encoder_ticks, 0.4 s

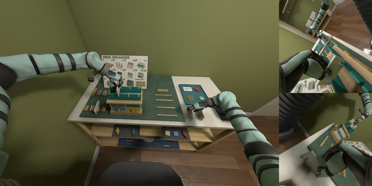R joints 30 44 -8 63 119 -102 -68, 497 -364 866, 20 8 -98, 0 100 9, 25, tips 13 21 105, 18 58 105, 3 58 106. L joints 94 60 -95 84 -59 54 95, 543 154 1052, 17 0 -98, 1 100 0, 1, tips 13 -31 104, 17 -45 104, 3 -44 105. Torso joints 312. Base. Camera 108 2 1443, 69 3 -72, 4 -100 0
2389,2549,1960,2765,3399,893,1269,25,13,21,105,18,58,105,3,58,106,3113,2736,967,3008,1376,2666,3130,1,13,-31,104,17,-45,104,3,-44,105,312,0,0,2048

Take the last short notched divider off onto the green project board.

2373,2605,1956,2903,3451,879,1392,25,13,21,104,18,58,105,3,58,106,3104,2820,978,3012,1386,2738,3039,0,13,-40,101,17,-41,102,3,-39,103,312,0,0,2048
